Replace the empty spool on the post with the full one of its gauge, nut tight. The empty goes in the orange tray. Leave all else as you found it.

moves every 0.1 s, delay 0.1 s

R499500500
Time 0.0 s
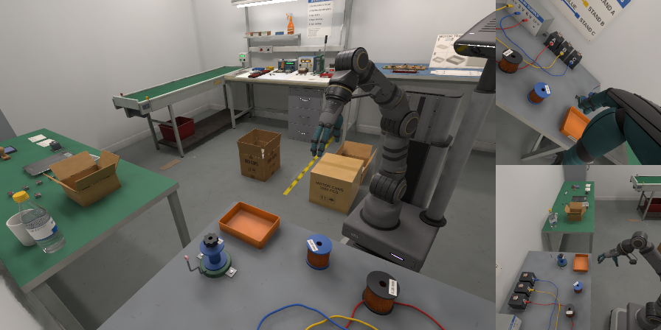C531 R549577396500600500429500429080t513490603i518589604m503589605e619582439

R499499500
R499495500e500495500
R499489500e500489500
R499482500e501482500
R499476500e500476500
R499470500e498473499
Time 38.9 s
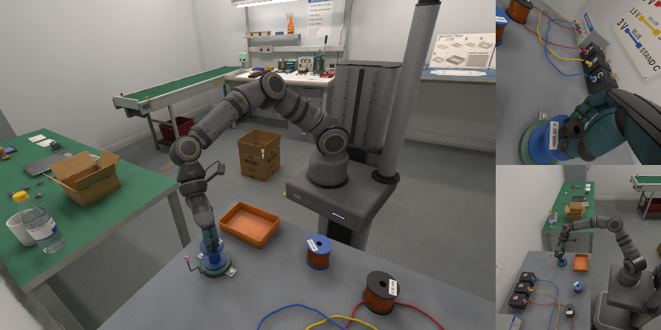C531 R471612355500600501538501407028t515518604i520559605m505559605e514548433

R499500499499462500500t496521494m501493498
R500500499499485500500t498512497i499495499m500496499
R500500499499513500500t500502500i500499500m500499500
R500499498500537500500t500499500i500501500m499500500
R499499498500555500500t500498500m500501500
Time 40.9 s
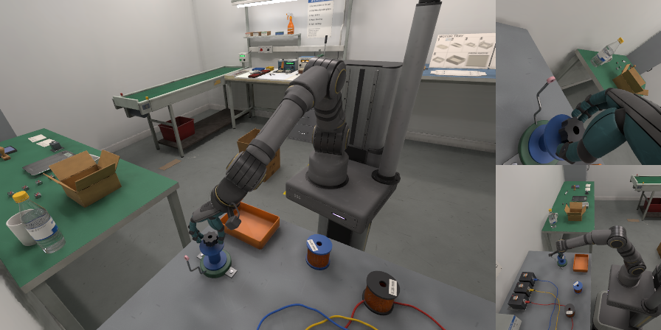C531 R470612355501600499406501534040t513513605i520566605m506566605e545535405

R501500500501509501500t500506499i500498500m500498500
R499499500501482500500t501511498i499497499m500497499
R499500500501458500500t502518495i499494498m499495497
R499499501500442500500t502519495i499492498m499492497
R499499501500434500500t501521494i499490498m500490497
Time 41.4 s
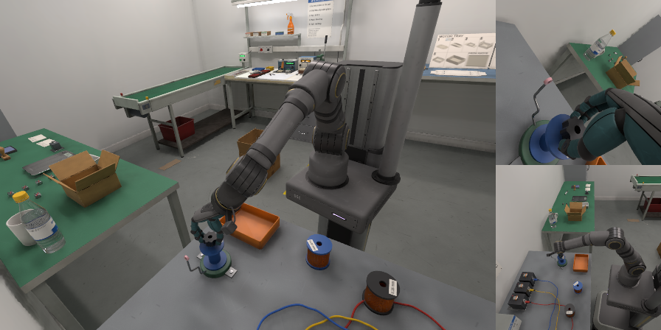C531 R471612355501600500404501530029t514518604i520560605m505561605e544537403

R499499501500433500500
R499500501500434500500t499520494
R499500500500438501500
R499500500499440501500
R498500500499439501500
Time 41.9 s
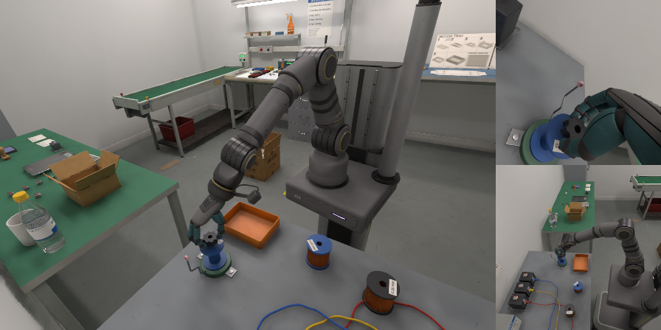C531 R471612355501600501420502440028t514519604i520559605m505561604e541531420

R498500500499435500500
R498499499498431500500e441528541
R498499499497428499500
R498498499497426499500
R498498499497426499500
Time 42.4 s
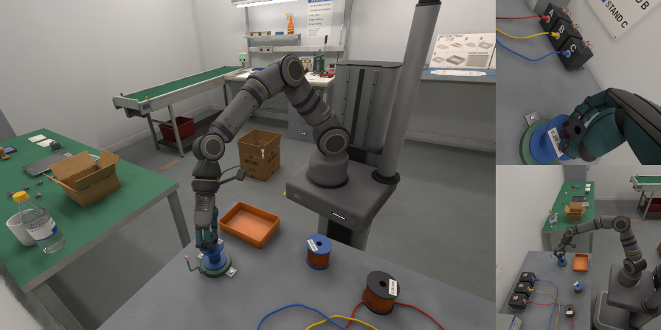C531 R471612355500600502487502401028t513518604i520559605m505560604e526537432

R498499499498429499500
R499499500498435499500t499521494i499493498m500493498
R499500500499450499500
R499500500499469500500
hold
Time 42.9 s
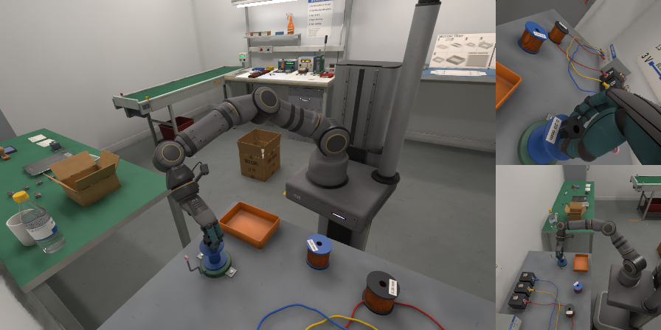C531 R471612355500600500566500425028t515518604i520559605m505560605e508556427

hold
hold
Rt497520495i499491498
Rt497519495
Rt498509498i499496499m500496499
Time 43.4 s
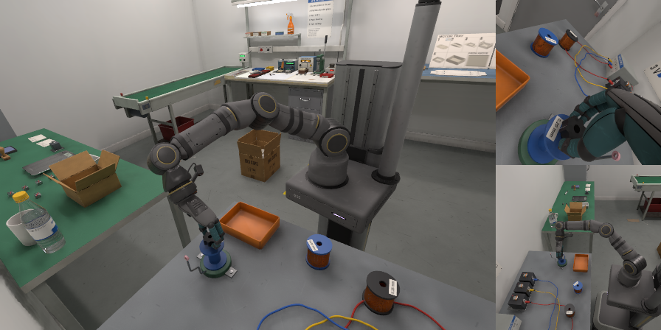C531 R471612355500600500571500430028t514519604i521559605m505560605e507560424

R500499498500499500500t501500500i499500500m500499500
R500499498500509500500t501499500i500501500m500501500
R499499498500526500500t500499500i500502500m500502500
R499499499500545500500t500499500i500503500m500503500
R500500500500560500500t500498500i500504500m500504500
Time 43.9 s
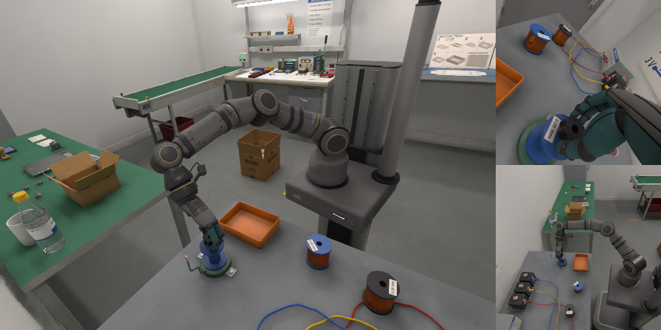C531 R471612355500600501562501421033t515515605i521561605m505562605e508558426

R501500501500568500500t500497499
R500500501499572500500
R499501502499573500500
R499501502500572501500t500499500
R499500502500569501500t499500500i499501500m500501500
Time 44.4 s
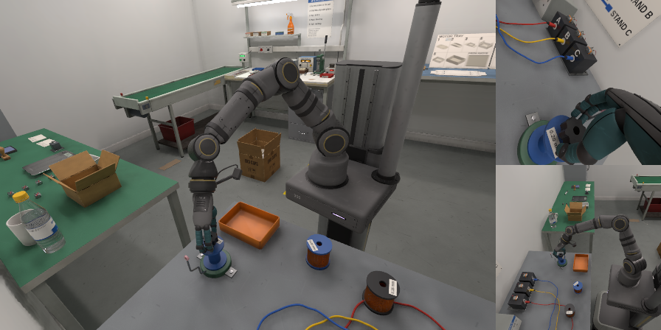C531 R471612355501600501476502403040t514512604i521565605m505565605e523539433

R499497501499564502500
R499495500498560502500
R499495499498560502500i500501500
R499495499499561502500
R498496499500565502500
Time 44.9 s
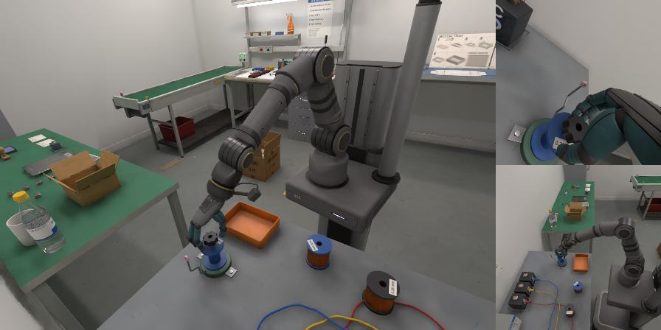C531 R471613355503600500412502453041t513512604i520566605m505566605e542530419

R497496499501569503500
R497497500502569503500
R498497500502565503500
R500498500502550502500t499506500i500494500m500494500
R501499500502532501500t499511500i500489500m500489500
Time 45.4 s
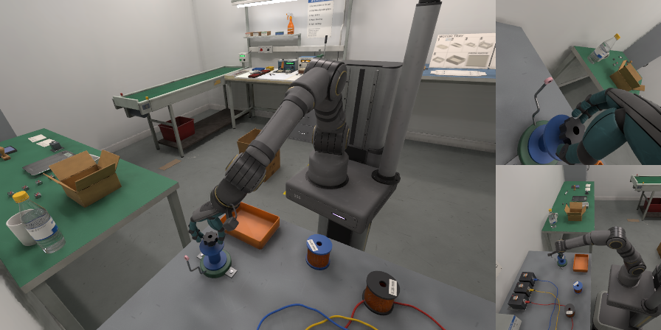C531 R470612355501600499408501539041t513512604i520566605m505566605e545536404

R501500500501505501500t500506500i500498500m500498500
R500500500501479500500t501511498i499497499m500498499
R500500500500456500500t502518496i499496498m500495497
R499500500500440500500i499493499m500493498
R499499501500433500500t501519496i499491499m500491498
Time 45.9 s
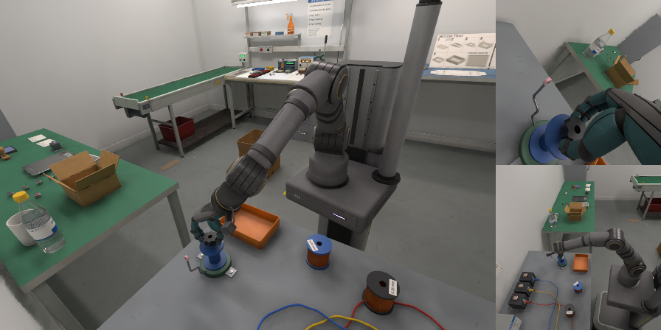C531 R471612355500600500405500531029t513518604i520560604m505561604e545537402

R500500501500432500500
R500500501500434500500t500519495i499492498
R499500501500437501500m499491497
R499500501500440501500i499491498
R498500501499439501500
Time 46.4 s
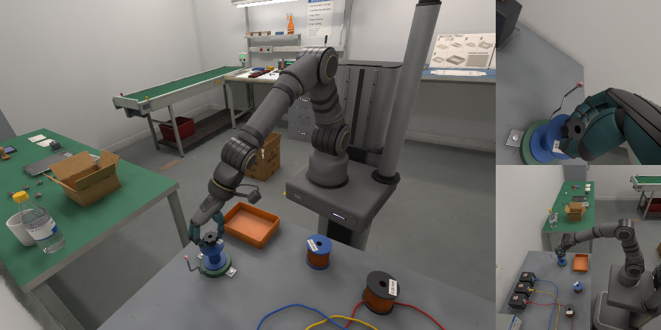C531 R471612355502600501415502447028t514519604i520560605m505560605e544530417

R498500500499436500500e449517541
R498498500498431500500
R498497499497428499500
R498496499497426499500
R498496499497426499500t499519495i500492498
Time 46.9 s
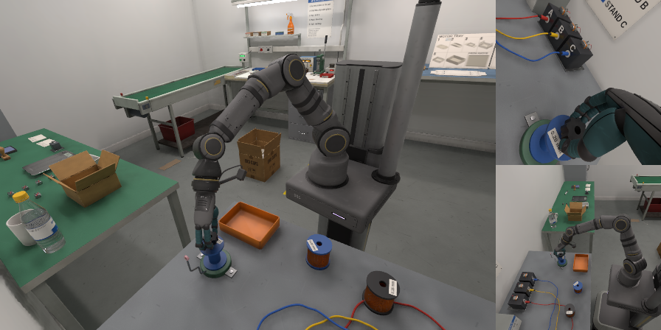C531 R471612355500600502486502401028t514518604i519559605m505560604e526536431

R498496500498429500500
R498497500498435499500
R499499501499450499500
R500500502500469499500
R500500502500485500500
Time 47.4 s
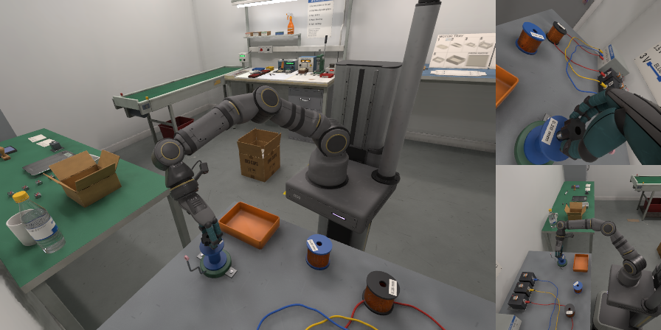C531 R471610354500600500565500424028t511519604i520558605m505560605e509555427

R500500501
hold
hold
R500499500
R501493500
R504487499500501500500
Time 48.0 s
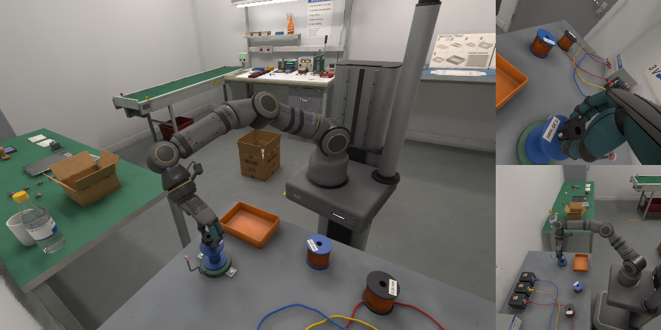C531 R471610355500600500571500430028t511519604i520558605m505560605e507559424

R515486496500503500500
R530492492500506500500
R547506488500508500500
R561522484500510500500
R564538484500510500500
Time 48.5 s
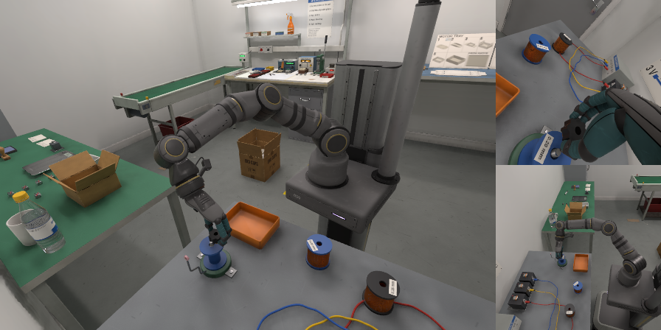C531 R478607353500600500568500427028t511519604i520558605m505560605e511552427

R560547485500510499500
R547550489500508499500
R532548493500506499500
R517539497500504500500
R508529499t502515497i499495499m500494499
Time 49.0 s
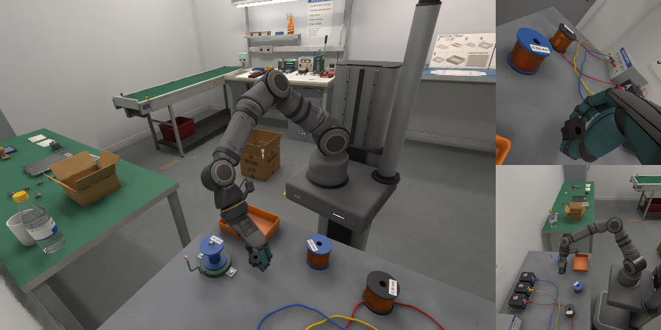C531 R499624347500600501559500419028t511519604i520558605m505560605e515546429

R503517500t501505499i500498499m500498499
R501508500t500499500i500501500m500501500
Rt500498500i500501500
Rt500498500i500502500m500502500
Rt500498500i500502500m500502500
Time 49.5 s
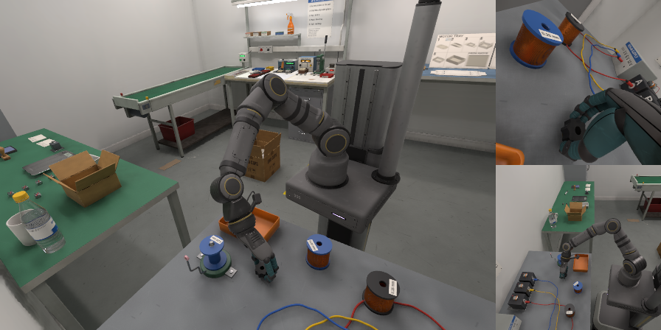C531 R501632347500600501557500418032t511516604i521560605m505562605e514548429

Rt500494500i500506500m500506500
Rt501492500i500509500m500508500
hold
Ri499505500
Rm501501500
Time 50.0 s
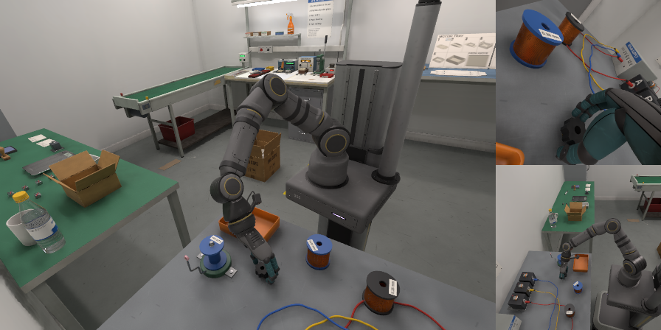C531 R501632347500600501557500418046t512510604i521568605m505569605e514548428

R500498500
R500491500
R498481500t500498500i500503500m500502500
R491467502t500492500i500508500m500508500
R480455505t500487500i500513500m500513500
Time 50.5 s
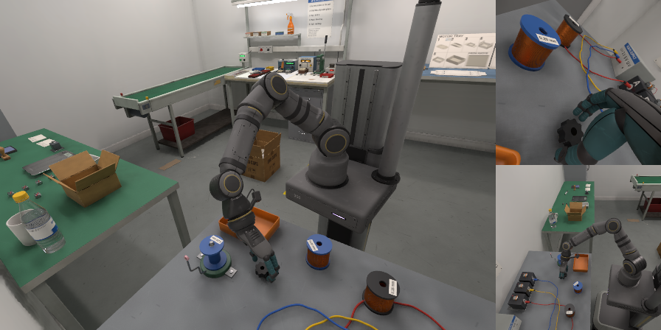C531 R501629347500600500557500418051t512507604i520571605m506571605e514547429

R464451511t500488500i500512500m500512500
R449454515
R439465518
R435476519
R443491517
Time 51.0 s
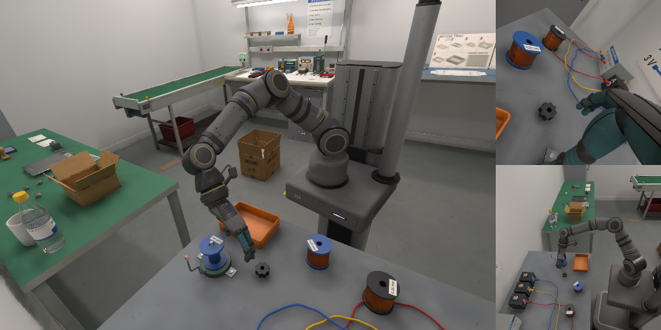C531 R485612351500600500557500418077t512494604i520585605m506584605e515546430

R454505514
R471519509
R484528505t501503500i500496500m500496500
R494529502t501504501i500497501m500497501
R498524501t501510501i500495501m500495500
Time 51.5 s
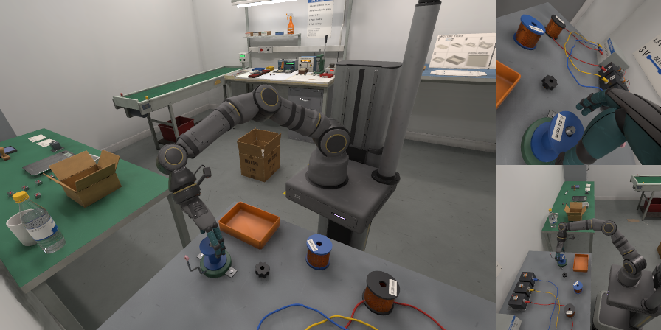C531 R470616356500600500557500418074t512496604i520583605m506583605e509555428

R500515500t500504500i500496500m500496500
R500507500t500508500i500490500m500491500
Rt500508499i500491499m500488500
Rt500509499i500490499m500488500
Rt500509500i500493500m500488500
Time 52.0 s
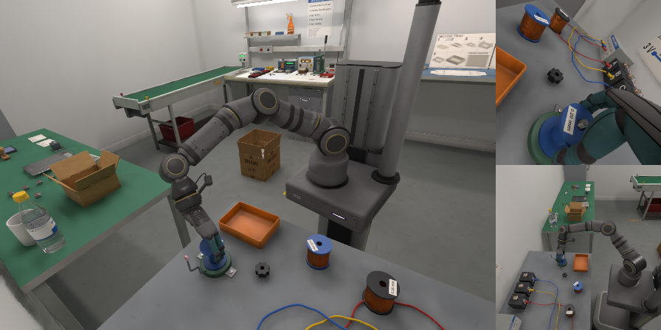C531 R470621356500600501557500418053t513506605i520572605m506571605e508557428

Rt500510500i500503500m500495500
Rt500504500m500495500
Rt500502500i500496500m500499500
R500499500t500508499i499488500m500494499
R500492500t501517497i499487499m500491497
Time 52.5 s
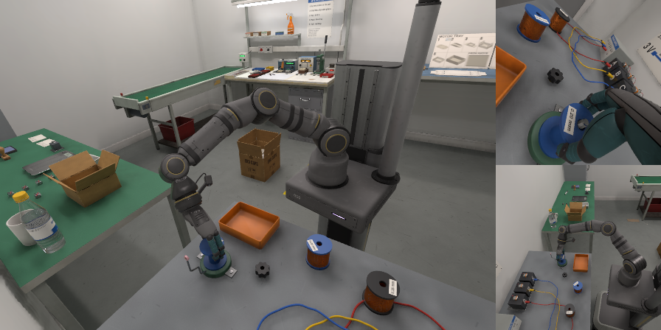C531 R470621356500600501557500418041t513513605i520570605m506564605e508557428

R500483500t501519496m499490497
R499468501t502520496i499489499m499490498
R500457501
R500451501i499489499m500492498
R501452502
